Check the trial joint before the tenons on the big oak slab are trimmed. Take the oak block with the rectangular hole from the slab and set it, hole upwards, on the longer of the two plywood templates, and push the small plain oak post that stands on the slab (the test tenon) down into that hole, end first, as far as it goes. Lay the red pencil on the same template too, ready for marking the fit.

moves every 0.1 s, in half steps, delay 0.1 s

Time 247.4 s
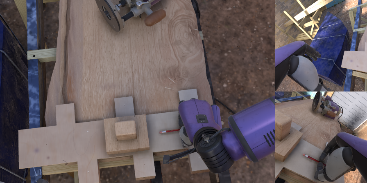C570 R536847338491600499495501600000t529564695i531601698m511575623r483572609l462569599e656733337 L395793280500600500578500438168t526518716i537318718m507317719r478316713l451319680e408792162

Ri499504500m500500504r500500504l501500503
Ri500501500m500500504l501500503
Rt500496500i499504500m500501503r500499503
R504496500i499504500m500501503r500499502l500499502
Rl500499502
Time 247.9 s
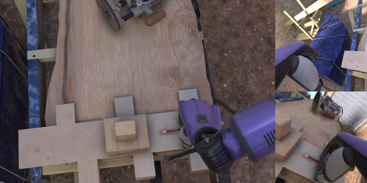C570 R536847338491600499495501600007t529559695i530607698m511575628r483571614l463569603e656733337 L395793280500600500578500438168t526518716i537318718m507317719r478316713l451319680e408792162

hold
Ri500499500
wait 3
R503484499
R503466499
R503442499
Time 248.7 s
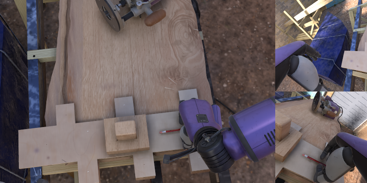C570 R536846339491600499495501600010t529556695i530608698m511576630r483571615l463568605e657733336 L395793280500600500578500438168t526518716i537318718m507317719r478316713l451319680e408792162

R504422500
R508410510501498498500
R513406520500494496500t500495500i499504500
R520412532501486491500t500488502i498512503
R526416541502480489500t501496500i500503500
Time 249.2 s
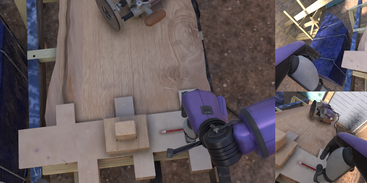C570 R537828340491600499494500600010t529556695i530608698m511576630r483571615l463568605e666734332 L395793280500600500578500438168t526518716i537318718m507317719r478316713l451319680e408791162

R533422548502478489500t500493501i499508502
R537424553503478492500t499494505i498507507
R539426554502478494500t498487517i497516520
R542428553502476497500t499489514i499504506e521532485
R547432556504476498500t499493511i500506510
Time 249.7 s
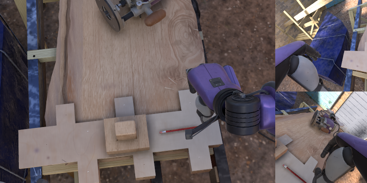C570 R546805353499600499473501596034t528541704i527626710m511576630r483571615l463568605e679751325 L395793280500600500578500438168t526518716i537318718m507317719r478316713l451319680e408792162

R550436559503478499500i501493495
R548446555502480501500t500508490i501494487e511518490
R540452552502482501500t500505493i499501501
R533466538503486499500t501488505i499517510
R524472525504492498500t496479510i499522512
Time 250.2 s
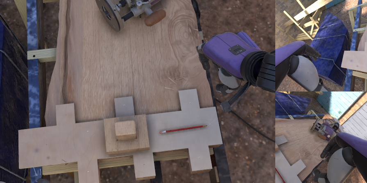C570 R557790368499600498452501588032t528541707i527623707m511576630r483571615l463568605e686767319 L395794280500600500578500438168t526518716i537318718m507317719r478316713l451319680e408792162

R515488510503496499500t498473507i500524503
R506496502503500499500t500475502i500526501
R503500499t502475501i500521501
Rt504476500i501519500
Rt500482499i501513499
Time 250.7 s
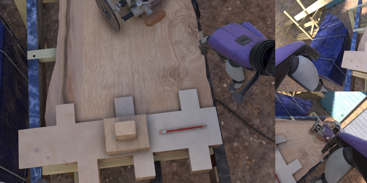C570 R560787372500600499448500585091t527503718i526663720m511576630r483571615l463568605e687769318 L395793280500600500578500438168t526518716i537318718m507317719r478316713l451319680e408791162

Rt499487498i501511498
Rt498493498i500508498
hold
hold
hold
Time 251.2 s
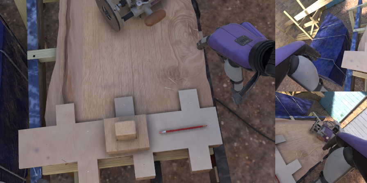C570 R560787372500600500448500585121t527482716i527682717m511576630r483571615l463568605e687769318 L395793280500600500578500438168t526518716i537318718m507317719r478316713l451319680e408791162

hold
hold
hold
hold
hold
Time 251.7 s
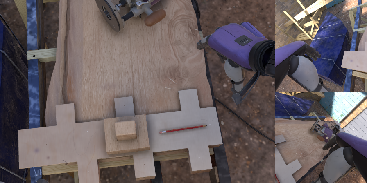C570 R560787372500600500448500585122t527481716i527682717m511576630r483571615l463568605e687769318 L395793280500600500578500438168t526518716i537318718m507317719r478316713l451319680e408791162

hold
hold
